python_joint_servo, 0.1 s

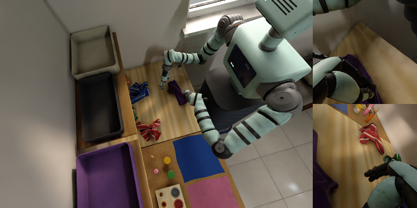R joints 13 12 2 116 74 -114 5, 425 -191 78, 0 0 -100, 68 74 0, 81, tips 12 -11 103, 18 88 105, 4 89 106. L joints 59 33 -81 114 65 -55 24, 305 -47 46, 0 0 -100, -6 100 0, 0, tips 11 -35 104, 19 -42 105, 3 -39 106. Torso joints 273. Base. Camera 568 332 955, -4 -40 -92, -96 25 -7
right.servo_j([0.235, 0.205, 0.038, 2.029, 1.284, -1.987, 0.094])
right.gripper.move(0.081)
right.move_thumb(0.012, -0.011, 0.103)
right.move_index(0.018, 0.088, 0.105)
right.move_middle(0.004, 0.089, 0.106)
left.servo_j([1.034, 0.579, -1.416, 1.984, 1.143, -0.964, 0.415])
left.gripper.move(0.000)
left.move_thumb(0.011, -0.035, 0.104)
left.move_index(0.019, -0.042, 0.105)
left.move_middle(0.003, -0.039, 0.106)
torso.move(0.273)
base.move(0.000, 0.000, 0.000)

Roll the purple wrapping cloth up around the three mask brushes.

right.servo_j([0.236, 0.209, 0.034, 2.019, 1.298, -1.985, 0.071])
right.move_thumb(0.012, -0.006, 0.104)
right.move_index(0.018, 0.086, 0.105)
right.move_middle(0.004, 0.087, 0.106)
left.move_thumb(0.017, -0.064, 0.088)
left.move_index(0.015, -0.020, 0.094)
left.move_middle(0.005, -0.028, 0.099)
